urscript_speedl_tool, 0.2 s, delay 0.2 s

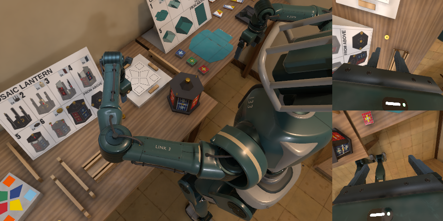R 399 806 803, 0 100 0, 74 0 67, 110. L -135 856 571, 1 100 0, 74 0 -68, 40. Base. Camera 1039, 5 86 51, 100 -6 0

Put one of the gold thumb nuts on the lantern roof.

speedl(in_tool([0.000, 0.000, 0.000, 0.00, 0.00, 0.00]), a=5) # right
rq_move(0) # right
speedl(in_tool([0.003, 0.000, 0.213, 0.00, 0.00, 0.00]), a=5) # left
rq_move(162) # left
set_base([0.000, 0.000, 0.00])
